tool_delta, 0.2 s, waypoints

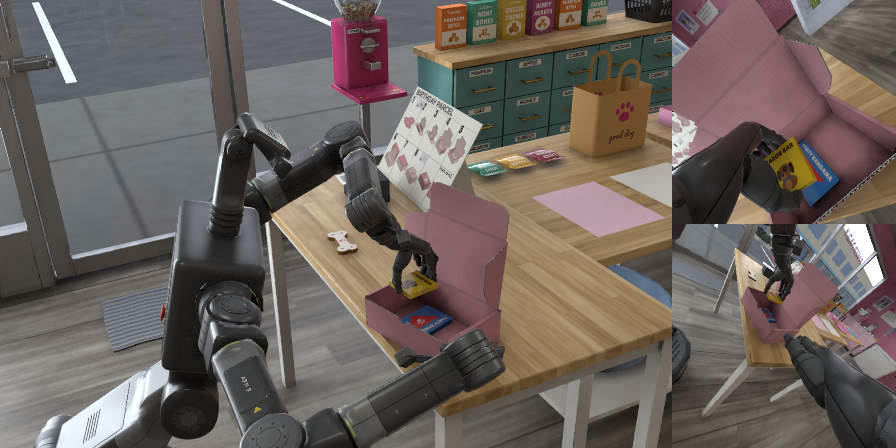R 174 838 1011, 4 98 17, 21 -17 96, 30, tips 55 104 74, 27 143 97, 5 153 102, -18 145 97, -40 123 85. L 123 849 1396, -1 100 0, -86 -1 -51, 71, tips 15 -7 124, 21 -95 127, 4 -92 125, -12 -91 122, -28 -91 108. Base. Camera 1738, -2 45 89, 100 5 0

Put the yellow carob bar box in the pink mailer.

R500500498500500500500i500500500m500501499r500500500 L541487502501501492485t498485499i500502500m500510499r500503500l500500500 B500500500
